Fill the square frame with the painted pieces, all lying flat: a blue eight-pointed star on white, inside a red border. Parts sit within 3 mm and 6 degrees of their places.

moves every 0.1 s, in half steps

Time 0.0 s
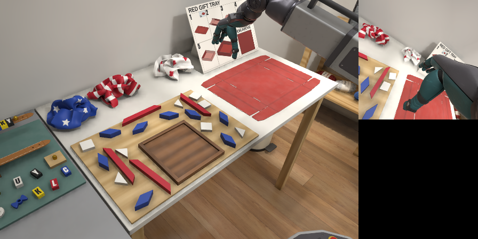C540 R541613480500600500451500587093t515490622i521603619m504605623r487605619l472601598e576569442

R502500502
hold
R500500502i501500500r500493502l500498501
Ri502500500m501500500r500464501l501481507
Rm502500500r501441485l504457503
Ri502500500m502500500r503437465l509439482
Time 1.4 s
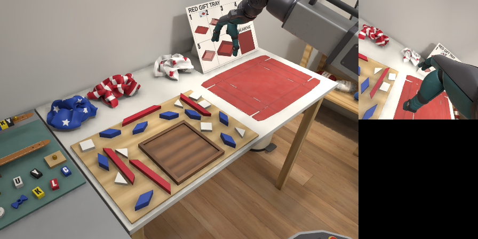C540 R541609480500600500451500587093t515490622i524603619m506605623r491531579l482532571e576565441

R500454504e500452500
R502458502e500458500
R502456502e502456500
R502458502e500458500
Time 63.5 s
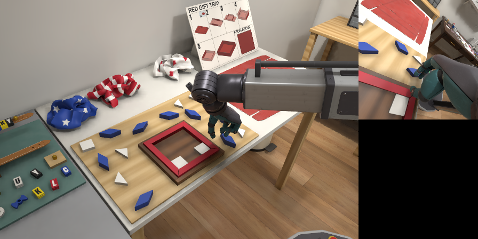C540 R540659422492600495588509547030t515525621i524569622m506570623r491531577l482532569e543601399

R614528589508522481500r500500501
R610534587508520483500m500501500
R579528562507514487500
R542516532503508492500l501500500
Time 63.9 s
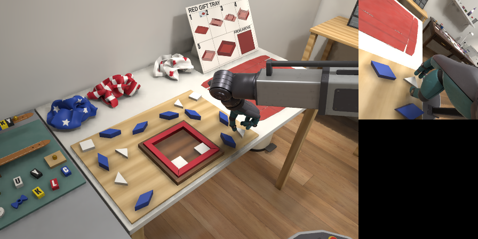C540 R558665436500600500593500537033t515524622i524571623m506571623r491531578l481532571e556608413

R515508512
R503502506
hold
R500500502
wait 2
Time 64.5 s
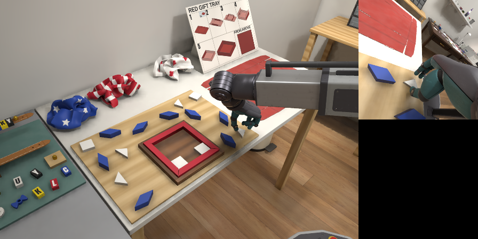C540 R560666438502600501593498536033t515524622i524571623m506571623r491531578l482532570e556609414

R502504500
R502508498
R500514500
R500520502
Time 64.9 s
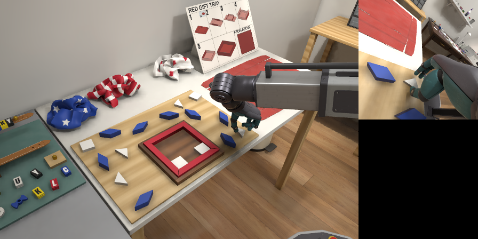C540 R560667437502600501593498536033t515524622i524571623m506571623r491531578l482532570e556610414

R500518502
R500512502500500500500
hold
hold
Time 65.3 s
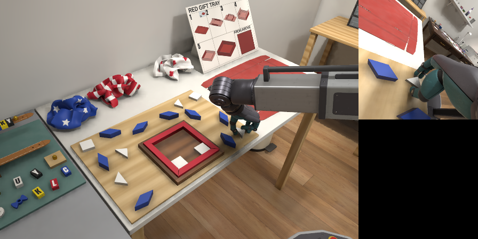C540 R560670437503600501593497536033t515524622i524571623m506571623r491531578l482532570e556613414

R502500502t500502500i500498500m500499500
Rt500505500i500494500m500495500
hold
Rt500505500i500494500m500495500
Rt500505500i500494500m500495500
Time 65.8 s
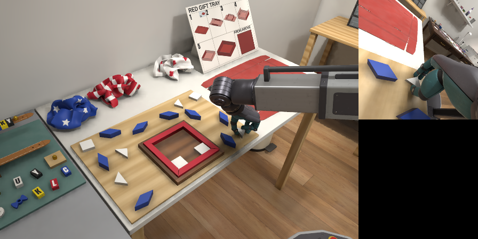C540 R560670437502600501593497536023t515528622i524566623m506567623r491531578l482532570e556613414

Rt500505500i500494499m500495500
Rt500500499i500494499m500495500
Rt500504499i500499500m500499500r500500499
Rt501509497i499498500m500498499r500499497l501500498
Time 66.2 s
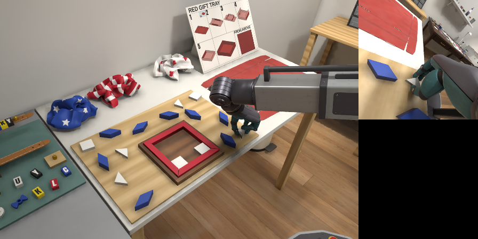C540 R560670437502600501593497536019t515528622i524561623m506563623r491531578l482532570e556613414

Rt501515495i499496499m500497498r500499496l501499496
Rm500495498r500499496l502499496
R500498502t501513496i499492498m500493497r500499496l502499496
R500490502t501511497r500499496l502500496
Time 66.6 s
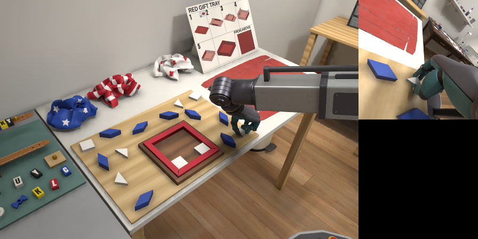C540 R560670437502600501593497536017t515532621i524563623m506564623r492530575l483531566e556613414

R500478502r500499496l501499496
R502468502r500499496l501499496
R500466500500498500500t502513496i498494499r500499496l500499496
R489474495500490500500
